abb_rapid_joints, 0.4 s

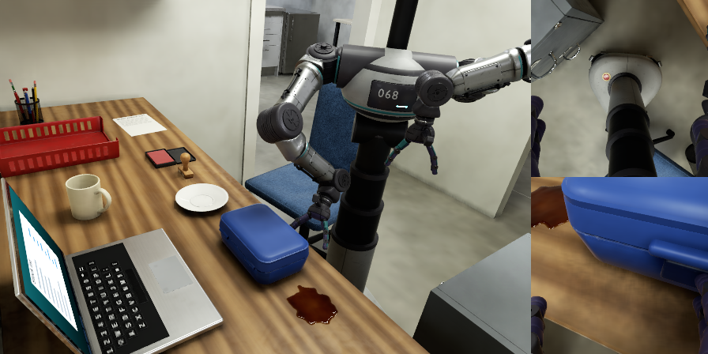R joints 68 21 41 109 6 95 57, 305 -148 775, 77 -27 -57, -33 -94 -1, 83, tips 0 -50 96, 8 49 97, -8 49 97. L joints 121 23 64 120 110 66 -4, 261 51 987, 0 0 -100, 0 -100 0, 83, tips 0 50 96, 8 -49 97, -8 -49 97. Torso joints 350. Camera 1062 -138 1341, -87 -14 -48, -20 98 7
T_ROB_R: MoveAbsJ [68.1,20.6,41.3,108.7,5.9,95.2,57.0], vmax, fine, tool0;
T_ROB_R: g_MoveTo 83.2;
T_ROB_R: Set_thumb [0.0,-49.9,96.1];
T_ROB_R: Set_index [7.6,49.0,96.8];
T_ROB_R: Set_middle [-7.6,49.0,96.8];
T_ROB_L: MoveAbsJ [121.4,22.5,63.8,119.9,110.4,65.7,-3.8], vmax, fine, tool0;
T_ROB_L: g_MoveTo 83.2;
T_ROB_L: Set_thumb [0.0,50.0,96.0];
T_ROB_L: Set_index [7.6,-49.3,96.7];
T_ROB_L: Set_middle [-7.6,-49.3,96.7];
Set_torso [349.8];

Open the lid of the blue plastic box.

T_ROB_R: MoveAbsJ [74.1,23.7,42.2,117.0,8.2,97.5,54.9], vmax, fine, tool0;
T_ROB_R: Set_thumb [0.0,-49.8,96.1];
T_ROB_R: Set_index [7.6,49.0,96.9];
T_ROB_R: Set_middle [-7.6,49.0,96.9];
